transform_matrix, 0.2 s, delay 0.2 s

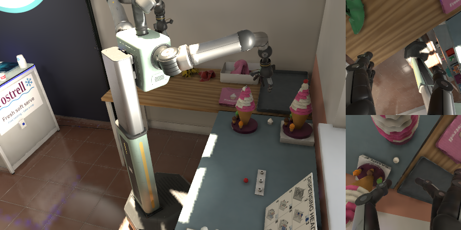R 662 -316 1033, 14 -2 -99, 31 95 3, 51, tips 0 -35 145, 23 103 129, 0 34 147, -23 103 129. L 347 321 1243, 0 0 -100, 0 -100 0, 126, tips 0 76 145, 23 -74 147, 0 -74 147, -23 -74 147. Base. Camera -568 -1346 1902, 40 73 -55, 84 -54 -10
right matrix: -0.941 0.309 0.137 0.662 0.309 0.951 -0.018 -0.316 -0.136 0.025 -0.990 1.033; gripper: 0.051; thumb: 0.000 -0.035 0.145; index: 0.023 0.103 0.129; middle: 0.000 0.034 0.147; ring: -0.023 0.103 0.129
left matrix: 1.000 -0.001 -0.004 0.347 -0.001 -1.000 -0.002 0.321 -0.004 0.002 -1.000 1.243; gripper: 0.126; thumb: 0.000 0.076 0.145; index: 0.023 -0.074 0.147; middle: 0.000 -0.074 0.147; ring: -0.023 -0.074 0.147
base: 0.000 0.000 0.000

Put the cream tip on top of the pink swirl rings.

right matrix: -0.977 0.087 0.196 0.674 0.089 0.996 0.002 -0.346 -0.195 0.019 -0.981 0.964; index: 0.023 0.102 0.129; ring: -0.023 0.102 0.130
left matrix: 1.000 -0.001 -0.005 0.347 -0.001 -1.000 -0.002 0.320 -0.005 0.002 -1.000 1.244
